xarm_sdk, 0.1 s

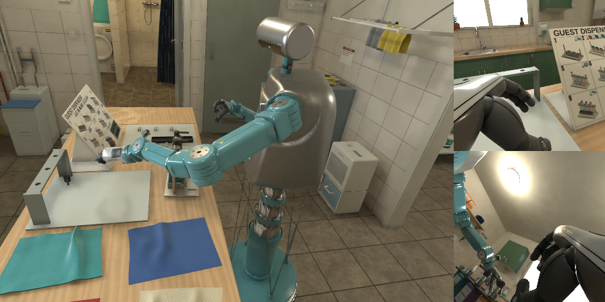R 332 -189 204, 40 84 -37, 16 33 93, 22, tips 17 21 106, 17 73 108, 6 44 74. L 652 207 131, 33 -56 -76, -93 -34 -16, 56, tips 15 -11 124, 24 -82 125, 7 -82 125. Base. Camera 143 1079 740, 7 -87 -49, -99 -13 8
right.set_servo_cartesian([332.2, -189.3, 203.9, 111.9, -0.1, 154.1])
right.set_gripper_position(196)
right.move_thumb(16.9, 20.9, 106.2)
right.move_index(16.7, 72.5, 108.0)
right.move_middle(6.3, 43.7, 74.1)
left.set_servo_cartesian([652.5, 207.1, 130.8, -168.3, -39.1, -77.2])
left.set_gripper_position(495)
left.move_thumb(15.3, -11.4, 124.4)
left.move_index(24.0, -82.1, 125.4)
left.move_middle(6.8, -82.4, 125.1)
base.move(0.0, 0.0, 0.0)

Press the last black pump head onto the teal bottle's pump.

right.set_servo_cartesian([332.1, -189.4, 203.9, 111.8, -0.1, 154.1])
right.set_gripper_position(197)
right.move_thumb(16.8, 20.9, 106.2)
right.move_index(16.7, 72.5, 107.9)
right.move_middle(6.3, 43.7, 74.2)
left.set_servo_cartesian([670.8, 213.5, 110.4, -171.3, -42.1, -66.5])
left.set_gripper_position(519)
left.move_thumb(15.3, -10.4, 124.4)
left.move_index(24.0, -83.9, 125.4)
left.move_middle(6.7, -83.2, 125.2)
base.move(0.1, 0.0, 0.0)
